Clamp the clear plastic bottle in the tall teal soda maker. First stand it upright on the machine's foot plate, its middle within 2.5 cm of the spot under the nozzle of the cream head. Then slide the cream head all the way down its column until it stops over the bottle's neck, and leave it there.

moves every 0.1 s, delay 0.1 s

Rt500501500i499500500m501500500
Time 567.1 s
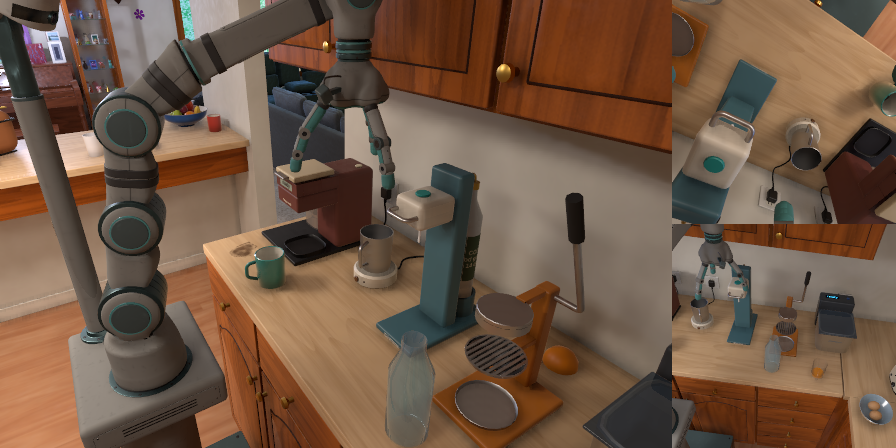C527 R504567446501600500447500585184t500394679i591553679m409553679e409545438

R499502494502501500500t500512500i490494500m510494500
R497506484504504501500
R494510471508507501500t500511499i491495499m509495499
R492514460511509502500t500507499i491495499m509495499
R491516454513510502500t500506500i497498500m504498500
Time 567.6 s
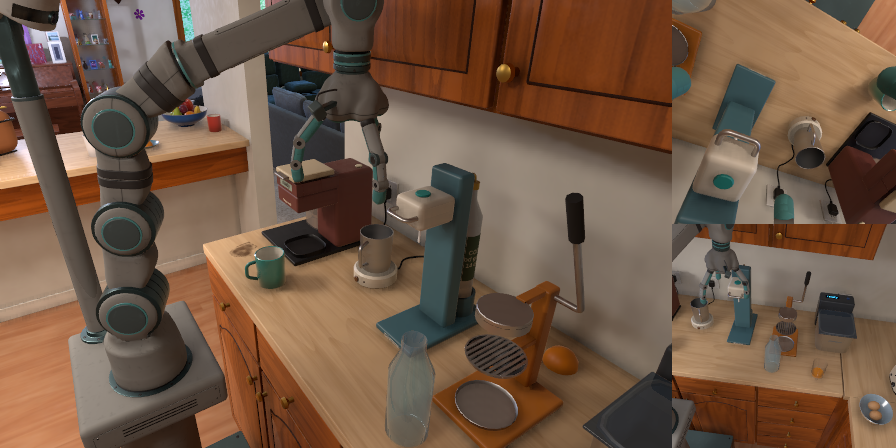C527 R502571434500599512456489589163t500409679i579546679m421546679e405545435

R491520452514511502500t500505500i496497500m504497500
R491521453514512502500t500497501i496497501m504497501
R493522455513512503500t500505502i483490501m517490501
R494522458513512503500t500502500i498499500m502499500
R494522460514512502500i501501499m499501499
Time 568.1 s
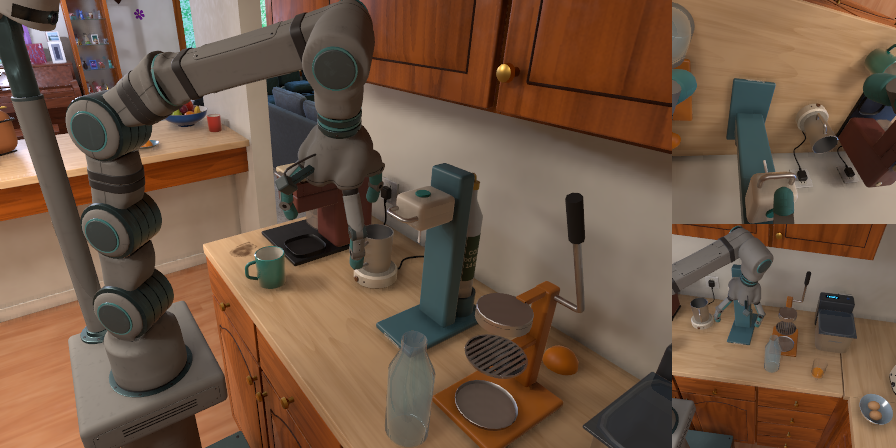C527 R497583410502592539477462590139t500415680i566538680m434538680e405545430

R494523462514512502500t500500499i507505499m493505499
R495523464514512503500
R496523467513511503500i502501500m498501500
R497524469513511502500
R497524471514512502500
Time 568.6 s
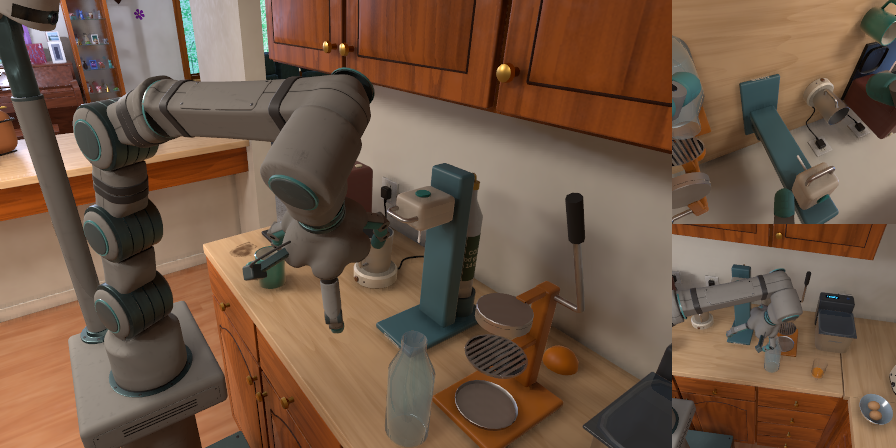C527 R495596391510578561498438579150t500415679i573542679m427542679e411547421

R498525473515512503500
R498525475514512503500
R499525475514512502500
R500525478514512502500
R501526481514512502500
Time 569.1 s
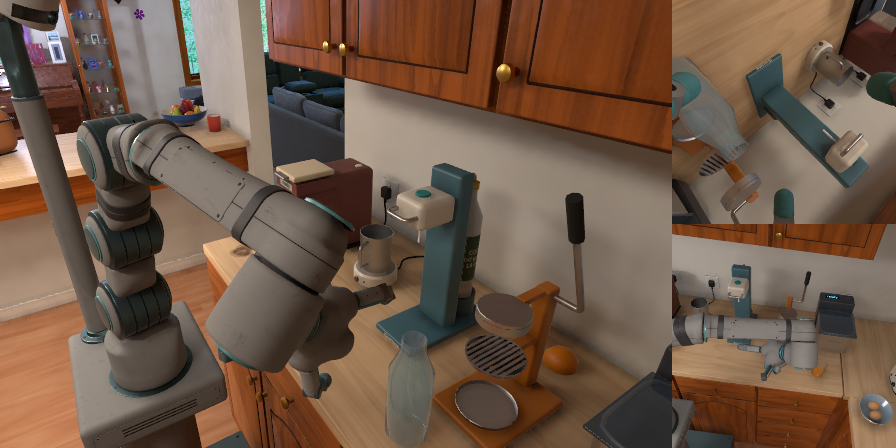C527 R494609378523559577517419557150t500415679i574542679m427542679e417551408

R501526484514512502500
R502527486514512502500
R503528488515512503500
R504528490515512502500
R504528492514512502500
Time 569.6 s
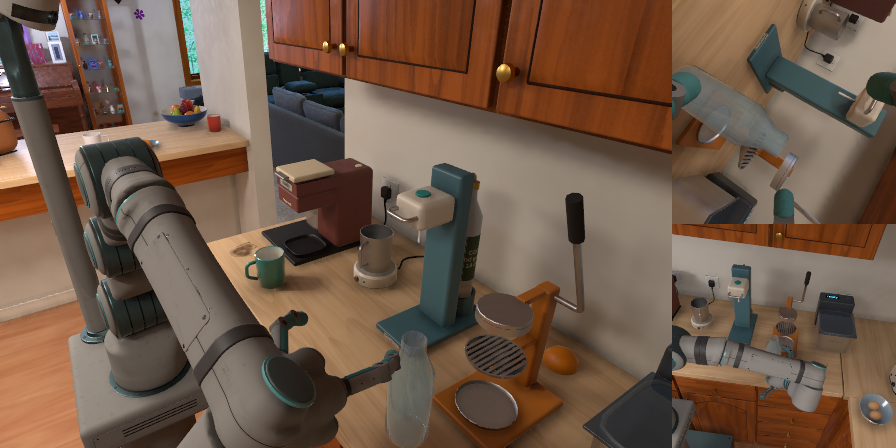C527 R496623371540537584530408526150t500415679i574542679m427542679e420557397

R504527494514512502500
R505527497514512502500
R506529500514512503500
R507529503514512502500
R508530504514512502500
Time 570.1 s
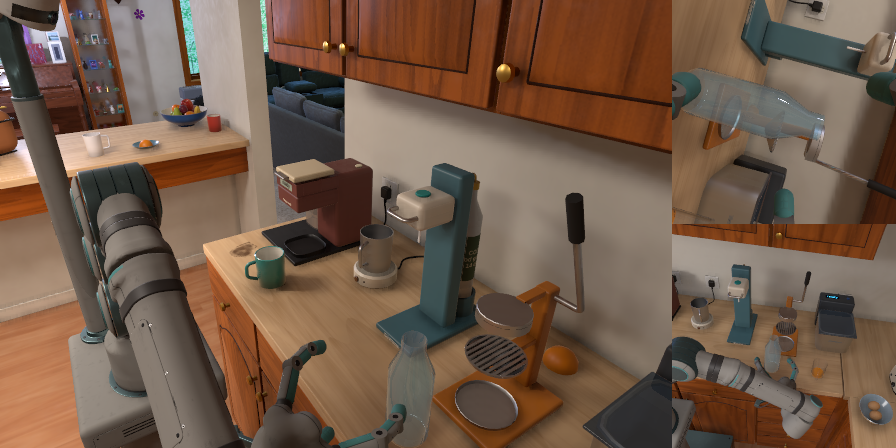C527 R500639370557516580536407493150t500415679i574542679m427542679e422563388

R508528506514512502500
R508527508513511502500
R507522508511509502500
R505515506508507502500
R502509503504504501500
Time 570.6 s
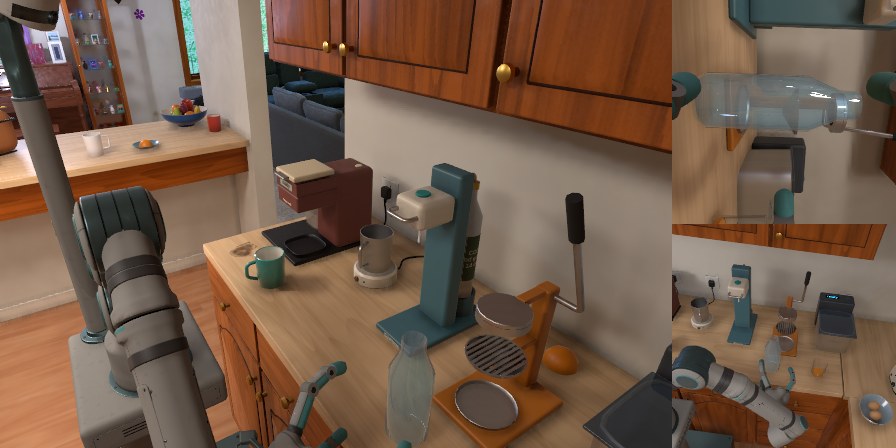C527 R505651373571501570535413466150t500415679i574542679m427542679e424569383

hold
hold
R501500502
R507501508
R513502516
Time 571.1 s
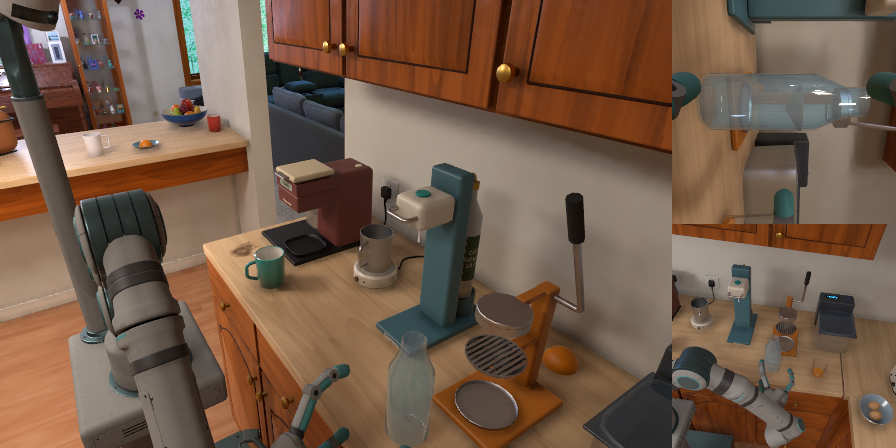C527 R506652375572501570535413465150t500415679i574542679m427542679e425569383

R520503523
R526504527
R527505528
R525505526
R520503521
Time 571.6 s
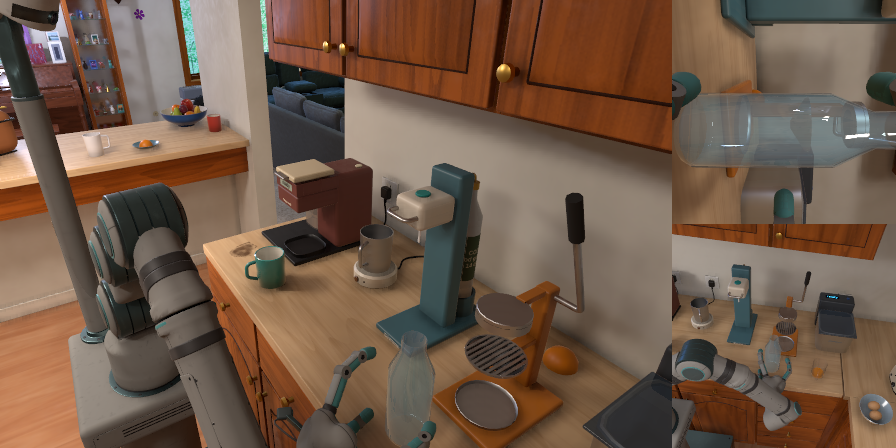C527 R519655389572501570535413465150t500415679i574542679m427542679e431569388

R513502515
R506501507
R502500502
hold
hold
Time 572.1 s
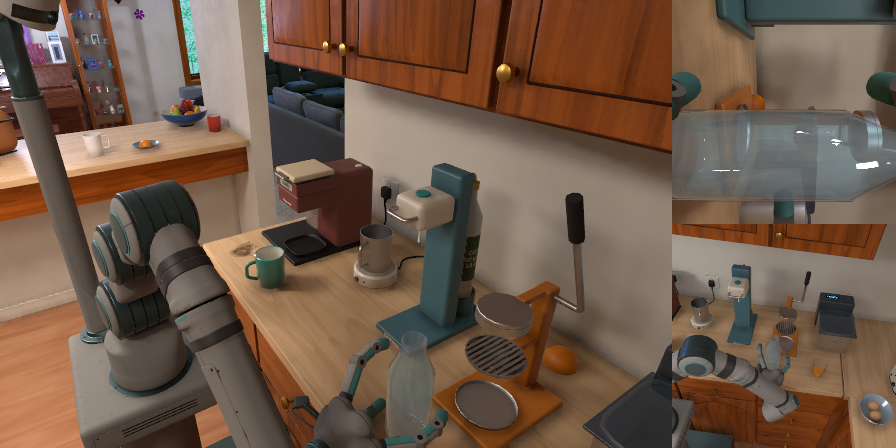C527 R523655393572501570535413465150t500415679i574542679m427542679e433569390

Rt500507500i495497500m505497500
Rt500513500i490494500m510494500
Ri490494500m510494500
Ri490494500m510494500
Rt500503500i490494500m510494500
Rt500503500i490494500m510494500
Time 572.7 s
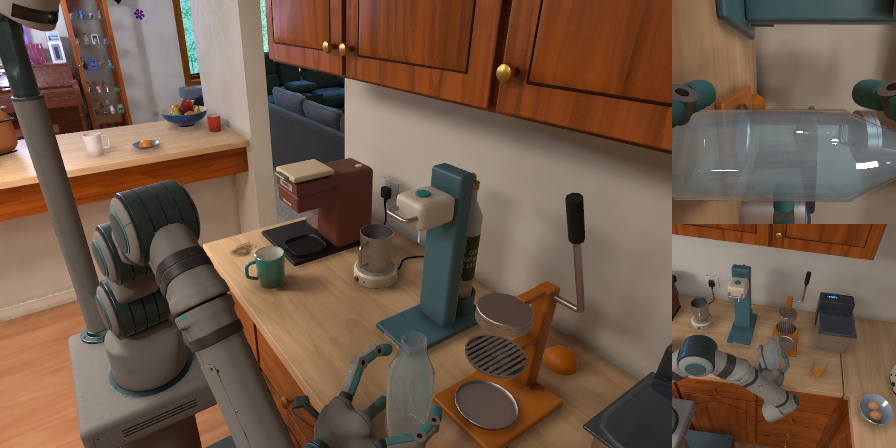C527 R523655393572501570535413465122t500427679i561535679m440535679e433569390

Rt500505500i490494500m510494500
Rt500508500i489494500m499501500
Rt500509500i489494500
Rt500511500i489495500
Rt500512500i495498500
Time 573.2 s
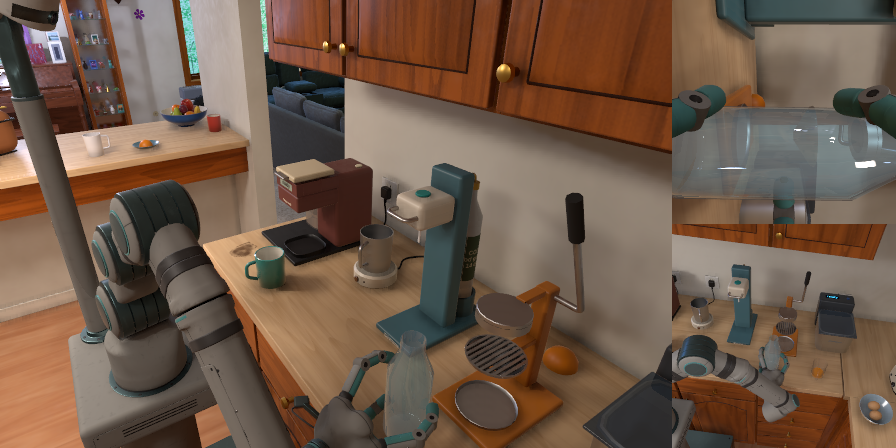C527 R523655393572501570535413465102t500438679i547526679m442533679e433569390

Rt500512500i501501500
Rt500501499i495498498m506497499
Rt500504498i487493496m515492498
Rt500509496i479488493m523487496
Rt500512497i478489493m523487496
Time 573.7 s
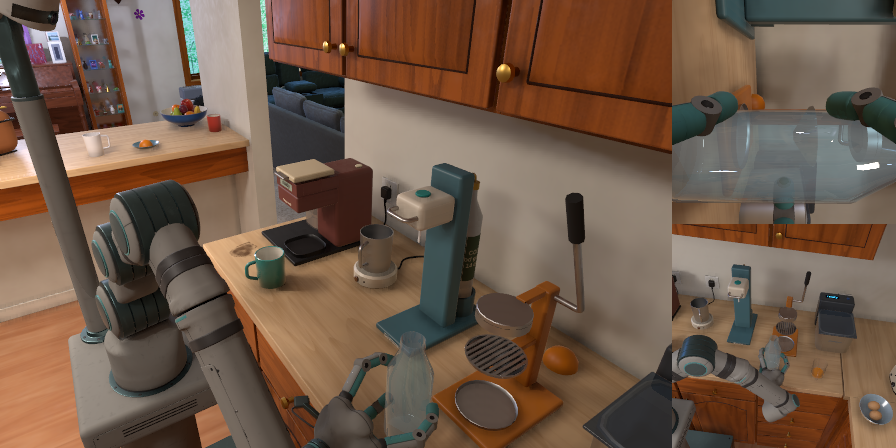C527 R523655393572501570535413465090t500448678i543521678m444532678e433569390

R500498500t500514497i477491494m526485495
R500490500i481497495m527484494
R498481502i483501497m526485495
R492478509
R486481518500499500500i483503496
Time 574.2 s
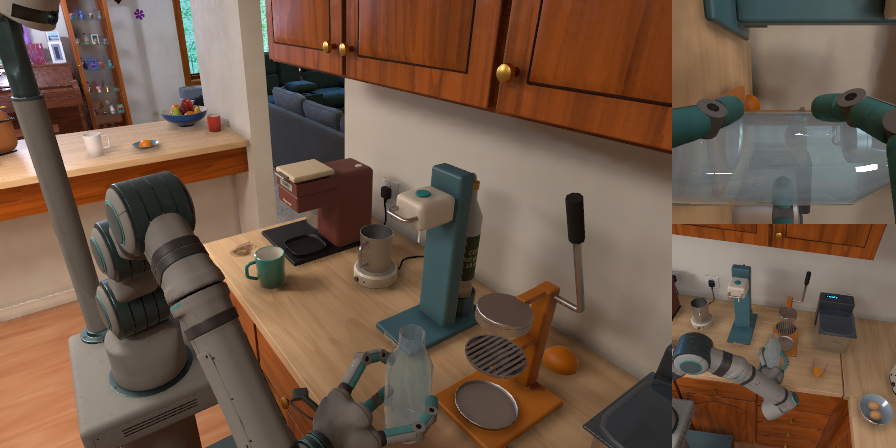C527 R522649394572501570535413465083t500452677i537515677m443532679e430565394

R479490530500498500500i482503496m526485495
R473497540500497500500
R475500546500497499500
R480500548500497499500i483495494m528486495e493488518
R486502550500496500500
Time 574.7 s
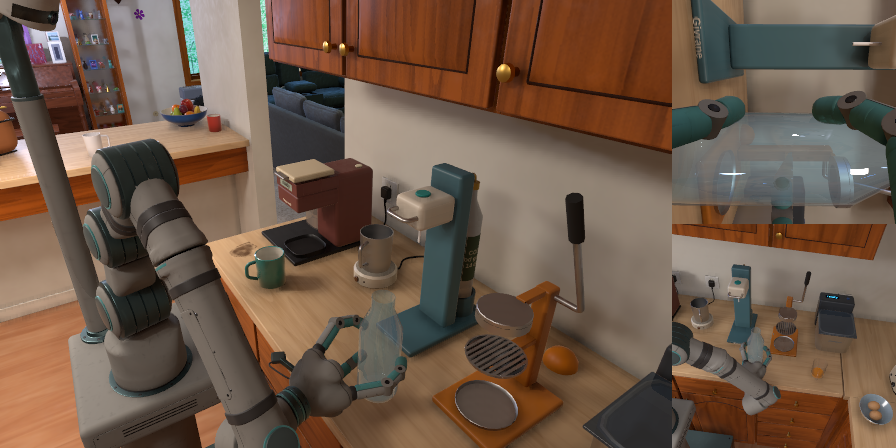C527 R510646416570501572536413466082t500453677i536516677m441531679e423556405

R492504551500496500500
R497504550500496500500
R500503545500497500500i483498495
R503502534500498500500i483499495
R504501522500498500500
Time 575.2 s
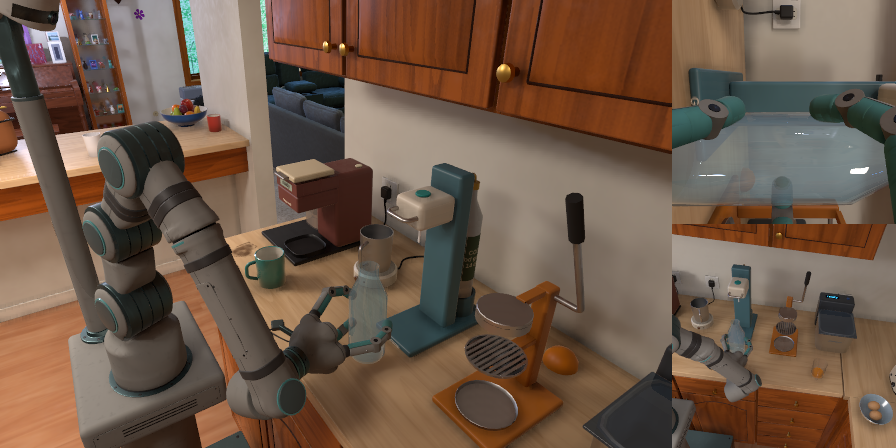C527 R508648442566501575538413468081t500453677i536514676m442531679e423554414

R503501511
hold
hold
hold
R509500506i483500495
R518500512
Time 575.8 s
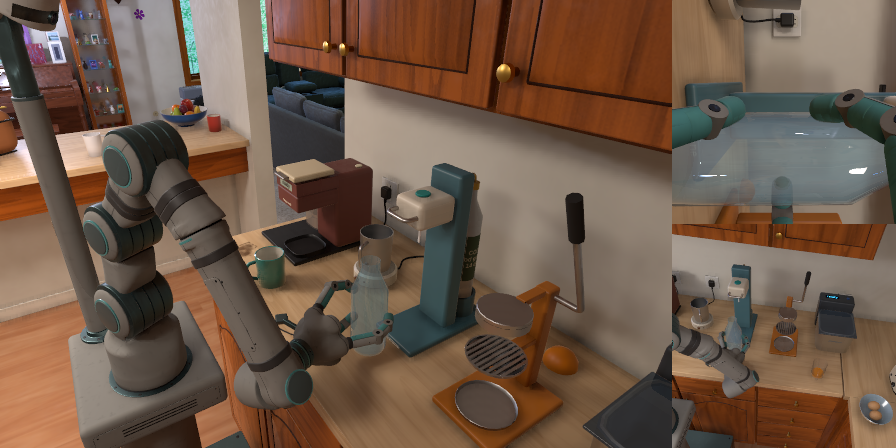C527 R509648445565501576538413468081t500453677i536514676m442531679e424554415

R526501519
R532501523
R533500524
R532499522
R530499520i482501495
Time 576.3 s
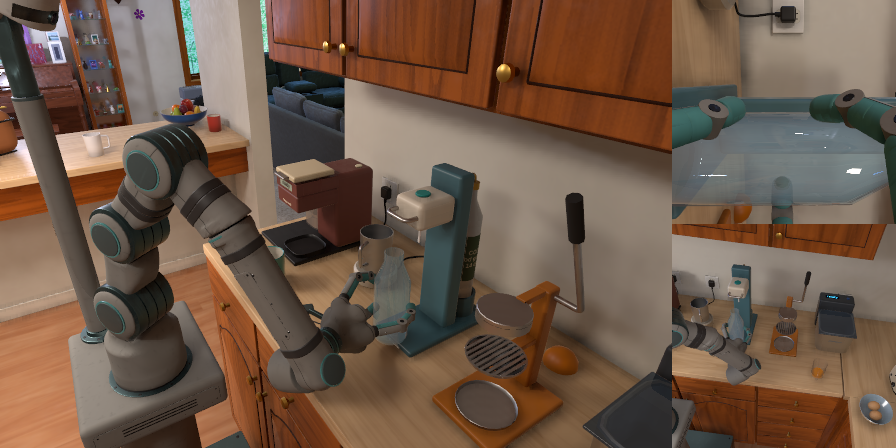C527 R526649456564501576539413468081t500453677i536514676m442531679e433557418

R527500517
R518504510m527485495
R509508505
hold
R501502500
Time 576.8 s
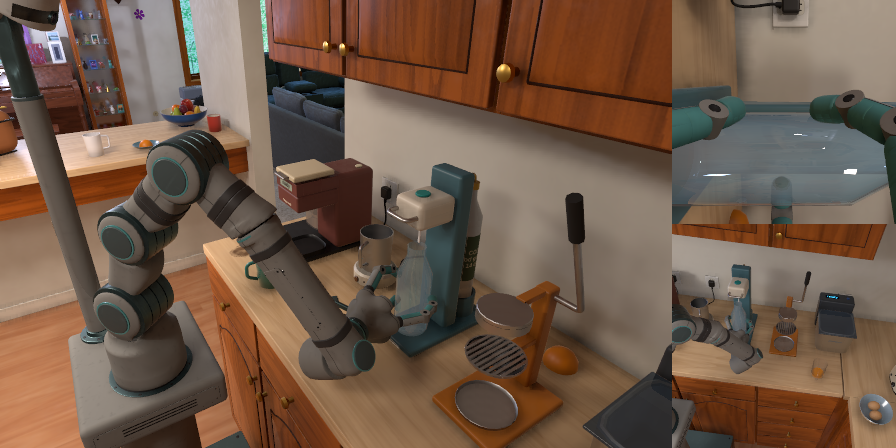C527 R536651462565501576538413468081t500454677i536515677m442532679e438560420

Rm527485494
hold
Rt500506498i488498496m521488496
Rt500502500i495500499m507496500
Rt500499500i501501500m499500500
Rt500497500i502502500m497501500
Rt500494500i504503500m496502500
Rt500477501i525518501m486508500
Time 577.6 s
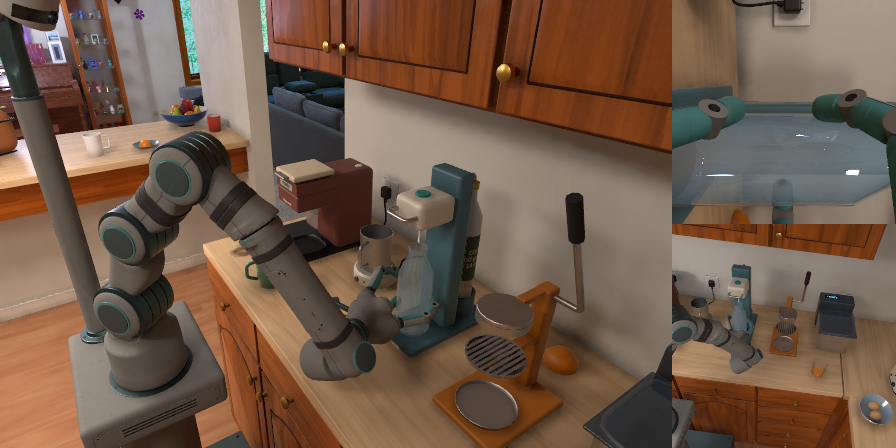C527 R536651462565501576538413468087t500451677i538516677m438534679e439560420

Rt500466501i537526501m476515499
Ri532523501m479513499
Rt500482500i518513500m491507499
Rm502500500
Ri501501500m507497500
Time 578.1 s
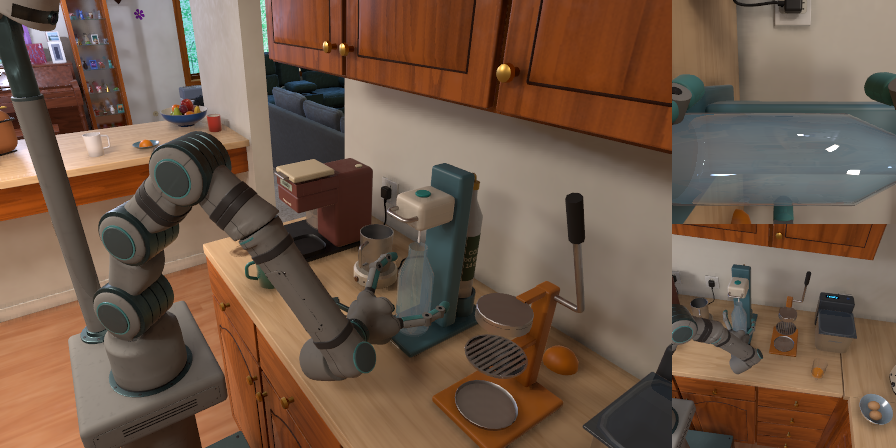C527 R536651462565501576538413468156t500416678i574542679m418547679e438560420

Rm508495500
R499500499
R494499493
R488497486
R481496478i500501500m501500500
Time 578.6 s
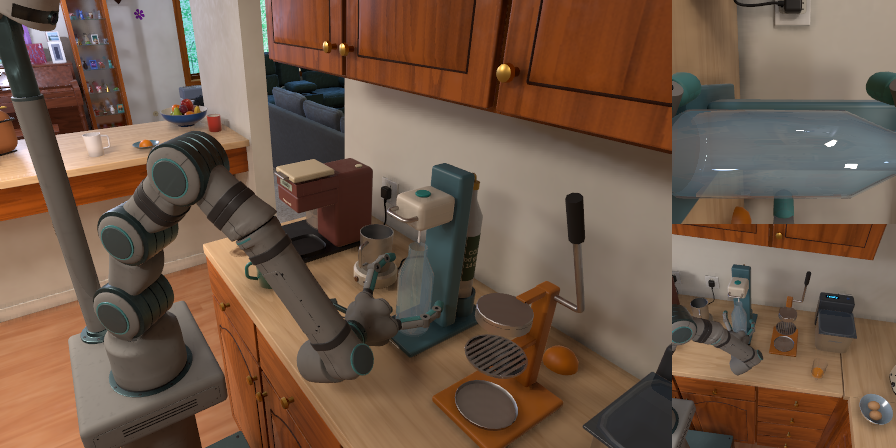C527 R533651459565501576538413468151t500415678i574542679m426542679e437559418

R476495471
R475491468501500501500
R475487469503500503500
R481476476505500506500
R488466484507499509500
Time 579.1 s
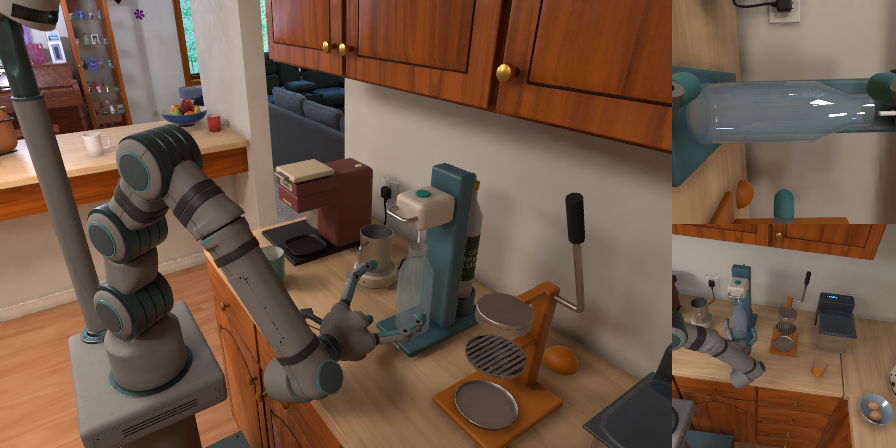C527 R520644443565501576543417464151t500415678i573543679m426543679e425554416

R495459491509499511500
R500456496511500512500
R501456500511500512500
R502459502511500512500
R503462503510500512500
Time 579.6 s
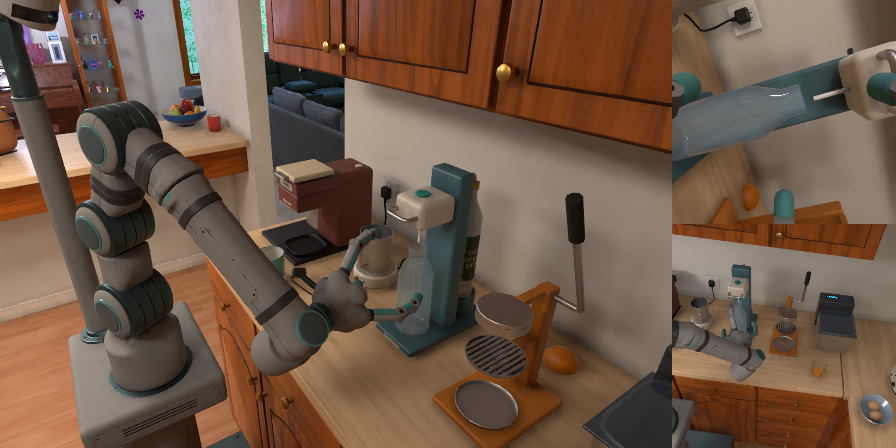C527 R519621441565501576560437450151t500415678i573543679m426543679e408547425

R504467505508499510500
R509478511506500506500
R514488517504500503500
R513495517
R511499513
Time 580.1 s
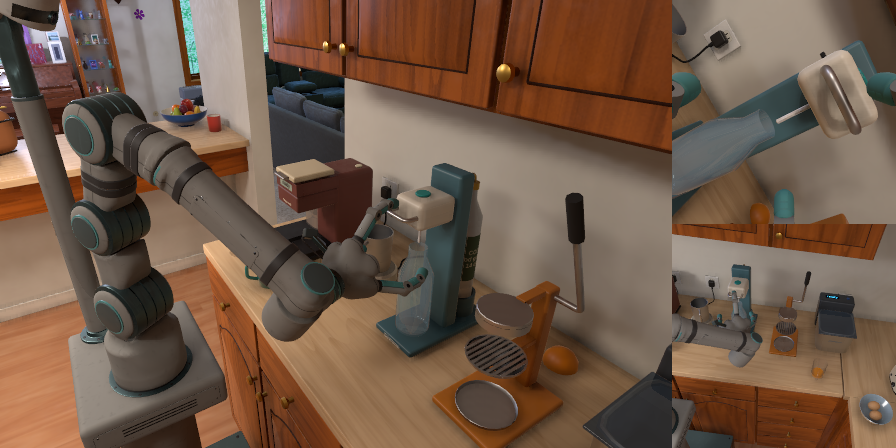C527 R525610448564501577566450445151t500415678i573543679m426543679e404546429

R506500507500500500500
hold
hold
R500507500
R500515500
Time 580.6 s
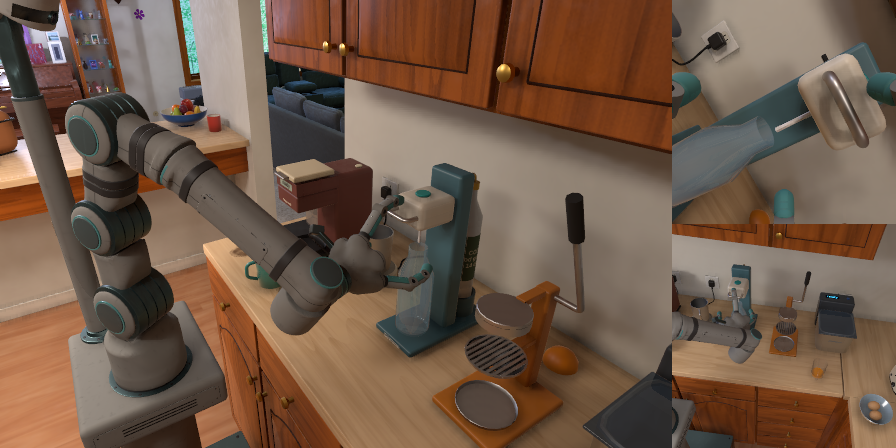C527 R526611450564501577566450445151t500415678i573543679m426543679e405546428

R500521500
R500523500
R500525500
R499526500i496497501
R499524499i495497501
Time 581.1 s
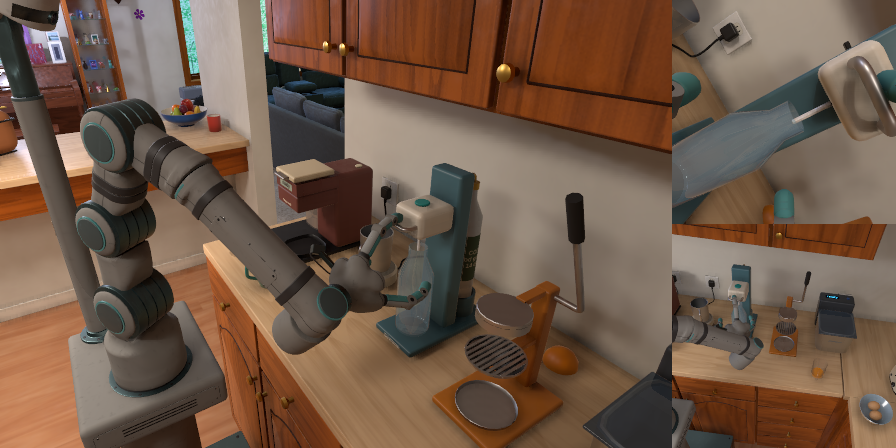C527 R526624450564501577566450445154t500415678i577545678m426543679e414548425

R499522499i494496501
R500518500i493496501
R500513500i493496501
R499507500i495497501
R499503500
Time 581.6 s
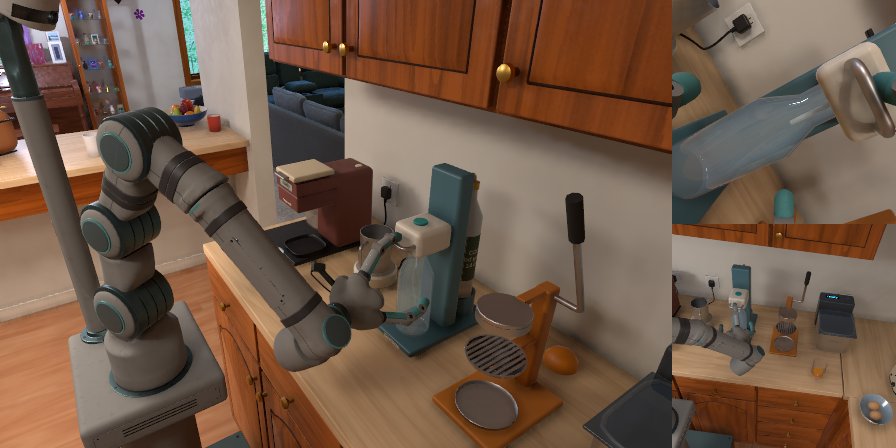C527 R526632450564501577566450445152t500415678i576544678m426543679e419551422

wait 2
R497494497t500496500i497497501m497502500
R493487492t500484500i508504502m486508500
R486482484t500480500i517509501m483510500
R481479477i515509500
R479479473t500493500i508505499m494503500
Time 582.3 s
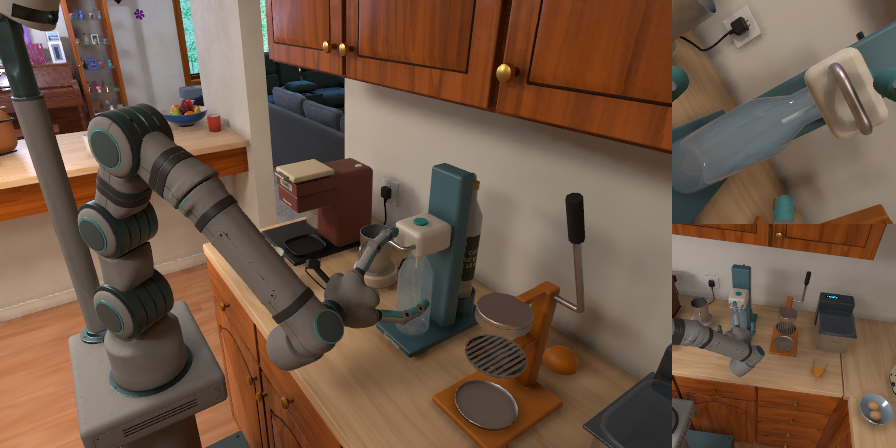C527 R522626444565501576566450444184t500397679i587550680m411551679e412548424

R479482474500500500500t500497500
R484488480t500500501
R490492488t500501500
R495496494
hold
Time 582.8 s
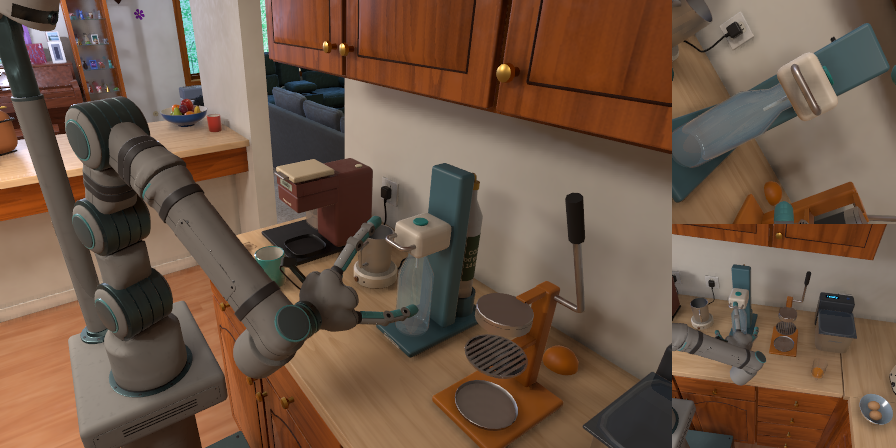C527 R513619434565501576566450444184t500394679i591552679m408553679e405547425

R500499500
hold
hold
hold
hold
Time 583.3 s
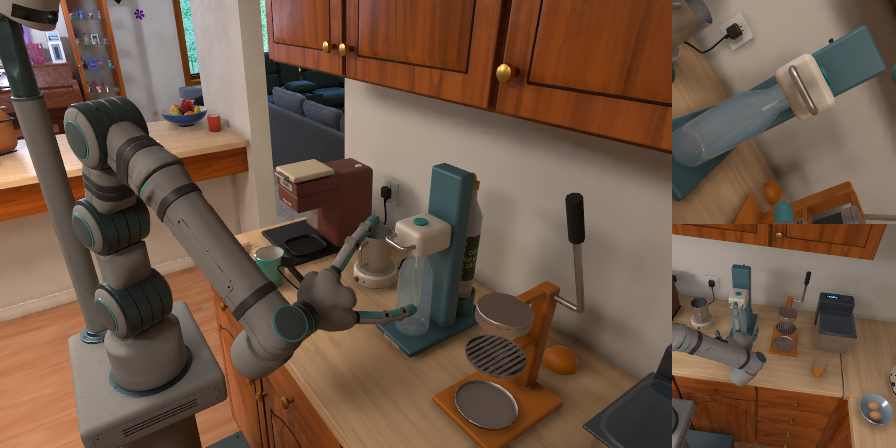C527 R513619434565501576566450444184t500394679i591552679m408553679e405547425

hold
hold
hold
hold
hold
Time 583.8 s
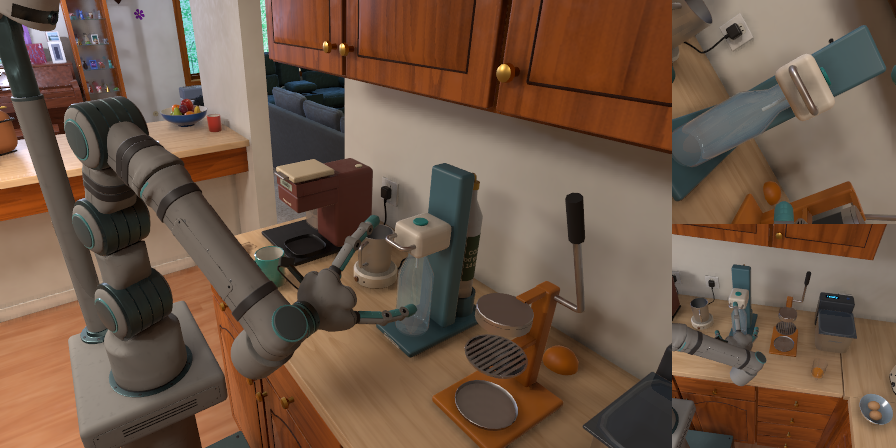C527 R513619434565501576566450444184t500394679i591552679m408553679e405547425

hold
hold
hold
hold
hold
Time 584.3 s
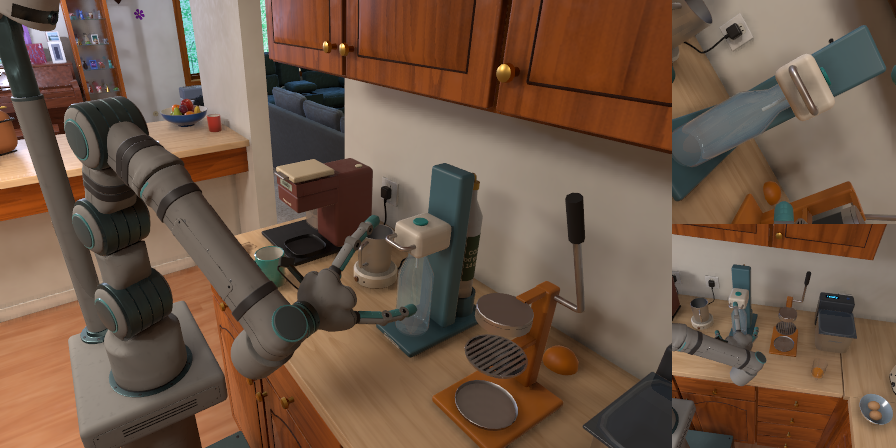C527 R513619434565501576566450444184t500394679i591552679m408553679e405547425

hold
hold
hold
hold
hold
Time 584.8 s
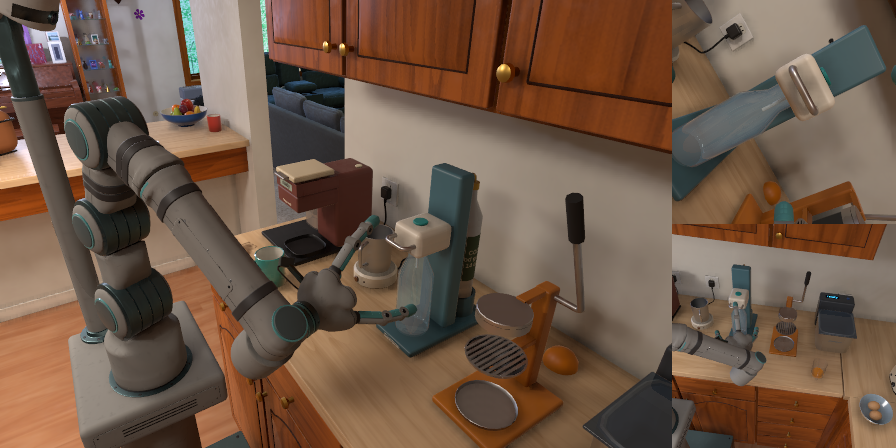C527 R513619434565501576566450444184t500394679i591552679m408553679e405547425

done
